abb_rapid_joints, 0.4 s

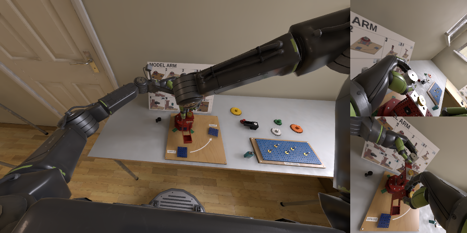R joints 121 12 -116 115 76 -74 119, 433 -2 1015, -2 3 -100, 97 -23 -3, 20, tips 15 30 125, 24 64 125, 8 66 126, -10 41 62, -21 40 57. L joints 64 28 -67 65 138 -41 3, 595 -1 1020, -33 -91 -24, -94 34 0, 32, tips 16 -21 125, 23 -68 124, 7 -68 125, -10 -43 56, -22 -42 51. Torso joints 431. Base. Head 5 50. Camera 100 13 1395, 63 5 -77, 8 -100 0
T_ROB_R: MoveAbsJ [121.4,11.7,-116.3,115.2,76.4,-73.5,118.8], vmax, fine, tool0;
T_ROB_R: g_MoveTo 20.5;
T_ROB_R: Set_thumb [14.7,29.7,124.5];
T_ROB_R: Set_index [23.5,64.2,125.2];
T_ROB_R: Set_middle [7.9,66.1,125.9];
T_ROB_R: Set_ring [-10.3,41.3,62.3];
T_ROB_R: Set_little [-21.5,39.5,56.8];
T_ROB_L: MoveAbsJ [63.6,28.0,-66.5,64.9,138.5,-40.7,3.2], vmax, fine, tool0;
T_ROB_L: g_MoveTo 31.8;
T_ROB_L: Set_thumb [15.7,-21.1,124.6];
T_ROB_L: Set_index [23.3,-68.0,124.3];
T_ROB_L: Set_middle [6.5,-68.0,124.9];
T_ROB_L: Set_ring [-10.1,-43.2,55.8];
T_ROB_L: Set_little [-21.8,-41.9,51.2];
Set_torso [431.4];
Set_base [0.0,0.0,0.0];
Set_head [4.8,50.4];

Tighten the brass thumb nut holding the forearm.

T_ROB_R: MoveAbsJ [121.3,11.9,-116.6,115.1,76.8,-74.1,118.7], vmax, fine, tool0;
T_ROB_R: g_MoveTo 35.2;
T_ROB_R: Set_thumb [14.7,23.1,124.9];
T_ROB_R: Set_index [23.5,71.5,125.0];
T_ROB_R: Set_middle [4.9,73.1,123.9];
T_ROB_R: Set_ring [-10.3,41.3,64.3];
T_ROB_R: Set_little [-21.4,39.4,59.4];
T_ROB_L: MoveAbsJ [63.7,27.5,-66.6,64.6,138.4,-40.6,3.0], vmax, fine, tool0;
T_ROB_L: g_MoveTo 17.3;
T_ROB_L: Set_thumb [16.2,-43.0,119.0];
T_ROB_L: Set_index [22.8,-60.3,122.8];
T_ROB_L: Set_middle [6.0,-62.5,123.7];
T_ROB_L: Set_ring [-10.2,-43.5,55.6];
T_ROB_L: Set_little [-21.2,-41.1,52.0];
Set_base [-0.1,-0.3,-0.1];
Set_head [4.6,50.4];
